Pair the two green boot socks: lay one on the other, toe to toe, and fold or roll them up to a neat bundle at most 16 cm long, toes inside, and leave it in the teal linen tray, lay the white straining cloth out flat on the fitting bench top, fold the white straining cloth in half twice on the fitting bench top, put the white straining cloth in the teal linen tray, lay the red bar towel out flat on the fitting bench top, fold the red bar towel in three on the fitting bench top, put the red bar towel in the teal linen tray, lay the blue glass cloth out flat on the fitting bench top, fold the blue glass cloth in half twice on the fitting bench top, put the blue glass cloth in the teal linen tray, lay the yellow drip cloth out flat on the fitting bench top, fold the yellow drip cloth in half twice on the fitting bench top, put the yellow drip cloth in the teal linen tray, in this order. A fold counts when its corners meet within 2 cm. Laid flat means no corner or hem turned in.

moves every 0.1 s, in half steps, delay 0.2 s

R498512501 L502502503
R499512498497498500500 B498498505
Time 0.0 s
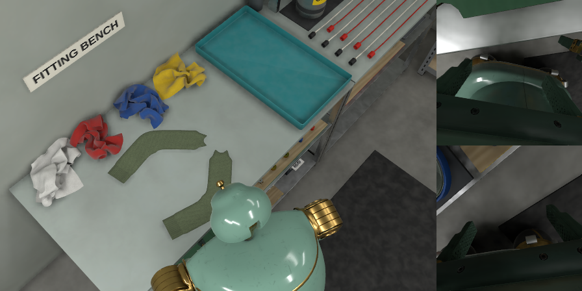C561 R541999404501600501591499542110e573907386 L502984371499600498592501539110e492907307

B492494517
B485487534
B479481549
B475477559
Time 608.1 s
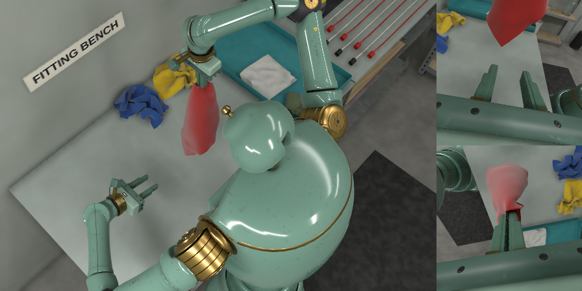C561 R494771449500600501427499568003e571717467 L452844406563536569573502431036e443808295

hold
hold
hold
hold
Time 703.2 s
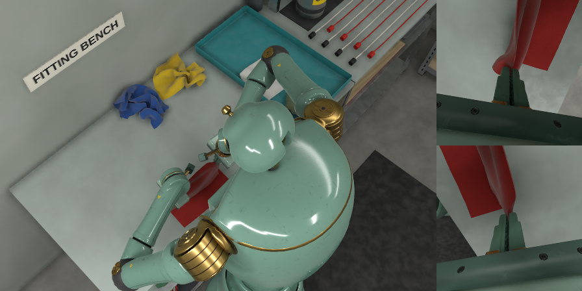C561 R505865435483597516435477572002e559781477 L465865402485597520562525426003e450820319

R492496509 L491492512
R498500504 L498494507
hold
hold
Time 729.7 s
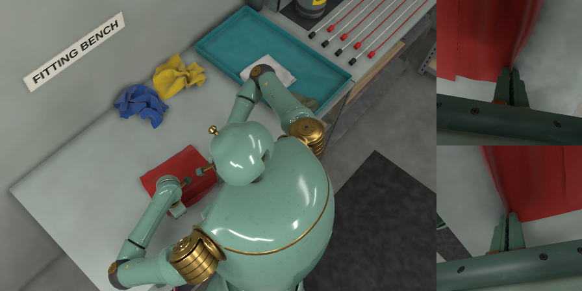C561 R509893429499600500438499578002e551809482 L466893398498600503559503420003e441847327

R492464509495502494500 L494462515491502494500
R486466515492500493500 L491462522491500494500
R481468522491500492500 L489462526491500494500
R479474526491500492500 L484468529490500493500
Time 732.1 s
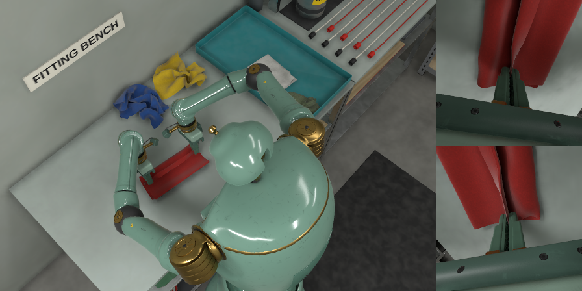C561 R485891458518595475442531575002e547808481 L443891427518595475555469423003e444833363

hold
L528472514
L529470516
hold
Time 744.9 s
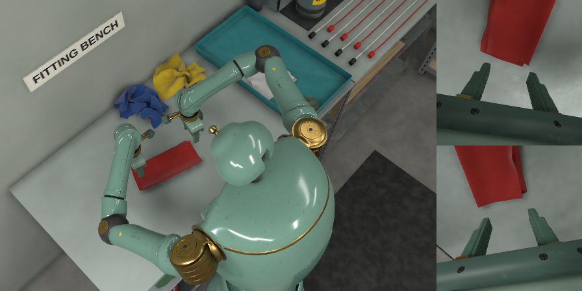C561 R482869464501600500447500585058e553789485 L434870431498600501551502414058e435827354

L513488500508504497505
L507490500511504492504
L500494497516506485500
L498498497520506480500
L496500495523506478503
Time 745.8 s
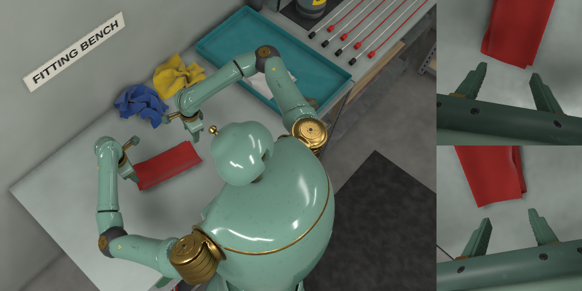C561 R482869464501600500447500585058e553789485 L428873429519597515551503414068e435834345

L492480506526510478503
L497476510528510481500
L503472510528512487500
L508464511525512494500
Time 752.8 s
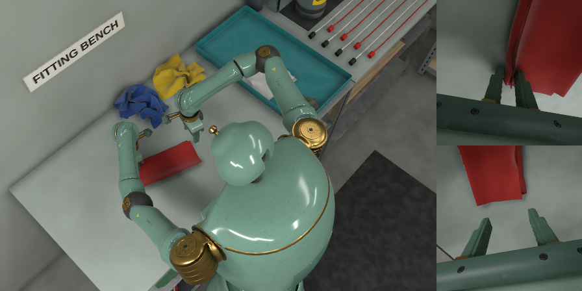C561 R482869464501600500447500585058e553789485 L428893445501600493547493412018e451828373

L542408513521506504500e504478519
L541408502518506504514
L541410492516508505500
L538414484516506505509
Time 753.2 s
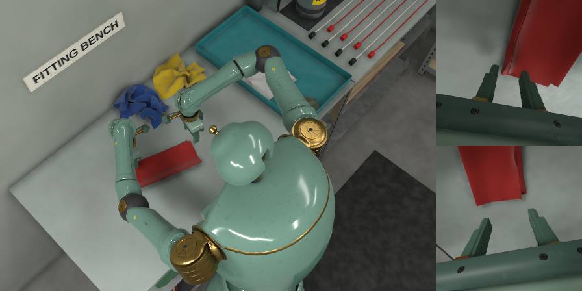C561 R482869464501600500447500585058e553789485 L427885444500600496548497412033e448829370

L535424476
L530432470512504503504
L528446471
L529458478
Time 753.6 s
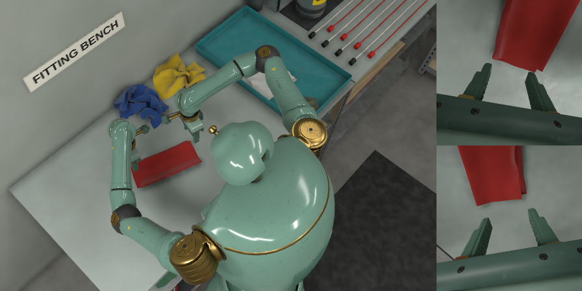C561 R482869464501600500447500585058e553789485 L428874438499600500548501412054e442831362

L526468491507506502500
hold
hold
hold
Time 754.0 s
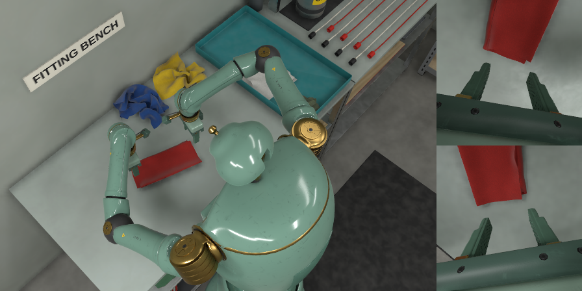C561 R482869464501600500447500585058e553789485 L429870432498600502548503412058e438830356

R498508491498498501503 L521484514506504501503
R490516490498500501497 L523490528506506501497
R486526491497502500497 L529500538504506499497
R484532492496502501497 L532506543504506499497
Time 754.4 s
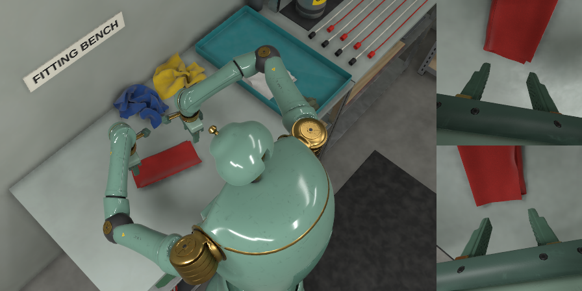C561 R481869464501600500447501585061e552790485 L430869433498600502548502412061e438830357

R482540489494502502497 L536512548504508499497
R482544486494502502497 L539516548506508498497
R484548485496502501497 L540518543508508497497
R486550485496500501496 L538516537509510498497
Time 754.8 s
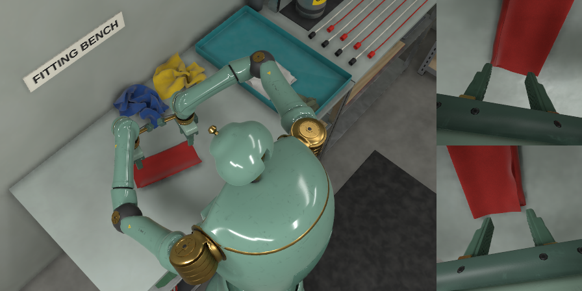C561 R476876464500600497450503586055e548795483 L432875442501600500545500411055e444830365

R492548483 L537512530511510502497
R498544484 L540506527515508504497
R501536482 L542496526517508502497
R503524480 L541484524517510502497
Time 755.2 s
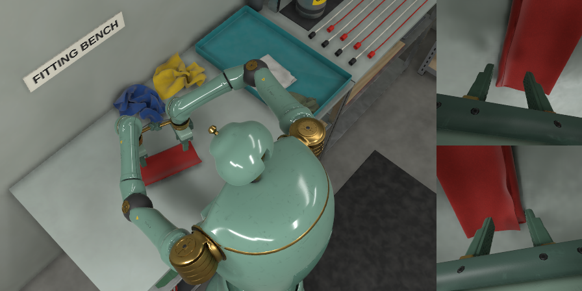C561 R472887464500600494452506588049e544803480 L434886447504600497544496410049e451830372

R506512478
R508502477 L541456524
hold
hold
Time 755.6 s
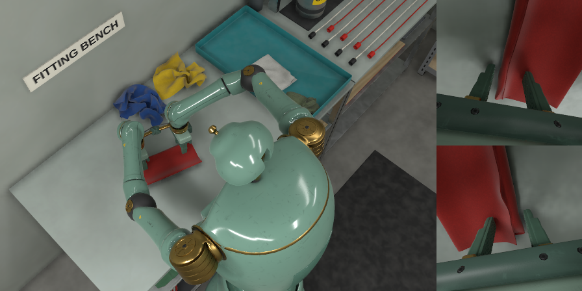C561 R470893464500600494453505588044e542807479 L434893448503600497544496410044e453832373

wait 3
L545448526
L544448525
hold
hold
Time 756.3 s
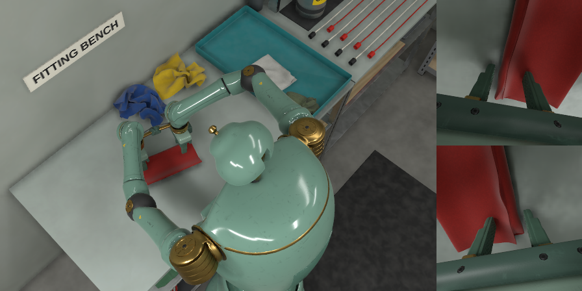C561 R470893465500600494453505588044e542807479 L434893447503600497544496410044e453832373

hold
L543450528
R508500474 L543452528
R508504474 L546454528
R510504473
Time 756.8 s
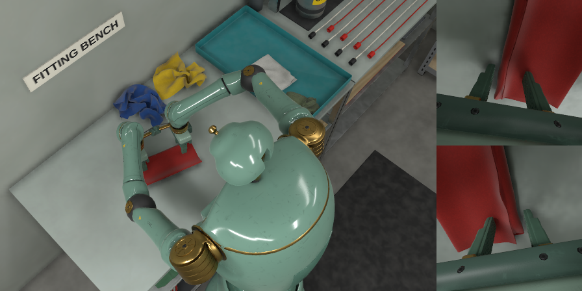C561 R470893465500600494453505588044e542807479 L434893447503600497544496410044e453832373

R510504473 L545454526
L543454528
R510504473
hold
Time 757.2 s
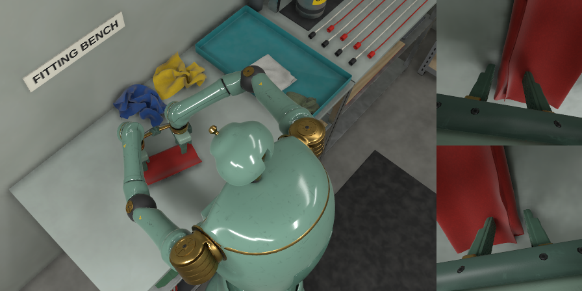C561 R470893465500600494453505588044e542807479 L434893447503600497544496410044e453832373

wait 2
R510498477 L542448526
R512490479498492501504 L539442526518510501505
R512486479 L539440526518508501500
R512486476497494500508 L544440525517508502508
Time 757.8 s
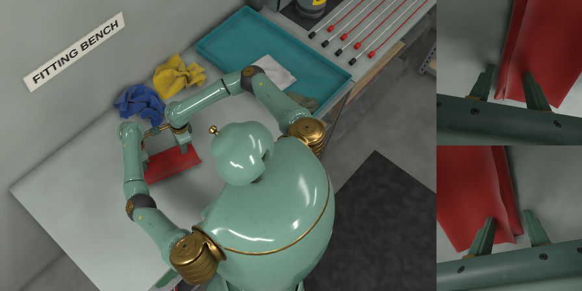C561 R470893465500600494453505588046e542807479 L434893447503600497544496410046e453832373

R514490469496494498500 L547444522513510500500
R516496465493492498500 L548448517512510499500
R513498468493492498500
L544450522516510501500
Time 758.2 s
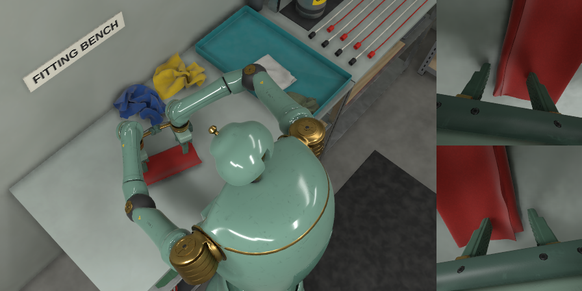C561 R471891464500600493453506588056e543806480 L434892446504600495545494411057e452832373

L542448526
hold
hold
hold
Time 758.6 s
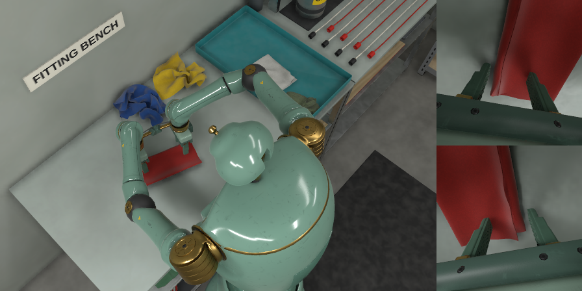C561 R472891464501600491453508588056e543806480 L435892445505600494544493411057e452832372

R511500474 L542452526
R509504476 L543456528
R509506476 L543458528
R511506474 L543458528
R510506473 L542458526
R510508473 L543456528
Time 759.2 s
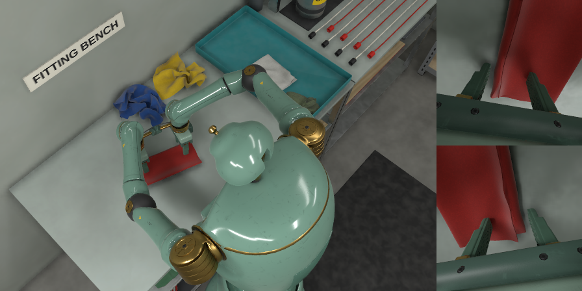C561 R472892464501600491452508588056e543807479 L435892446505600494544493411057e453832373

R509496476 L544450525520510503500
hold
L543450528517510502500
hold
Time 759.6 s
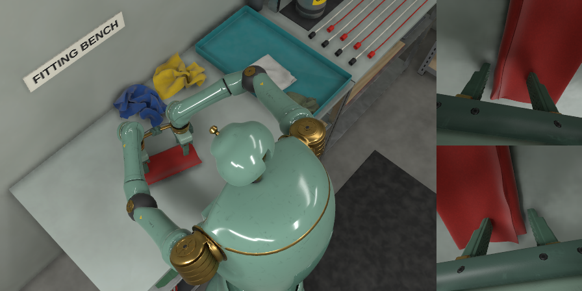C561 R472893464501600492453508588056e543808479 L435893446505600495545493411058e453832373

hold
R508498474
L543448528516510501500
R508500474
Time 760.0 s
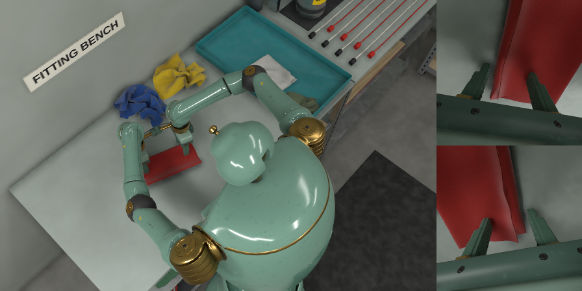C561 R472893464501600491453508588056e543807479 L435893446505600495545493411057e453832372

R508502474
R508502474
R508504474 L540448527
hold
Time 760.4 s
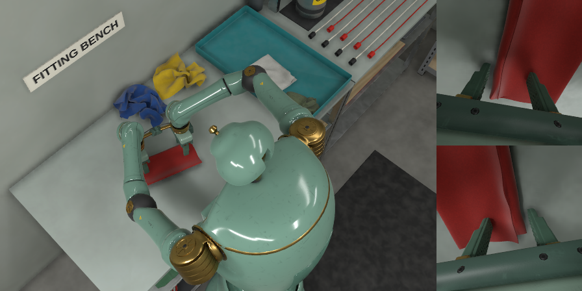C561 R472893464501600491453508588056e543808479 L435893446505600495545493411058e453832373

L542448529
hold
hold
hold
R509502476501492502500 L542452529521510504500
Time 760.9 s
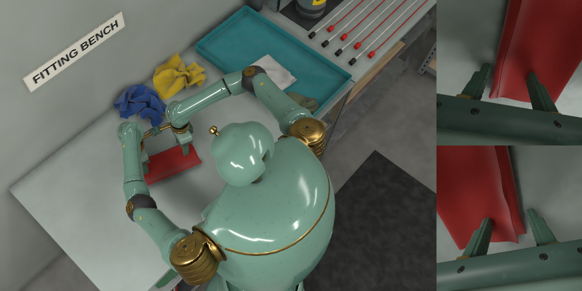C561 R472893464501600492453508588055e543808479 L435893445505600494545493411057e453832373

R509502476505492504500 L539456526525510506500
L539458526
L539458526
hold
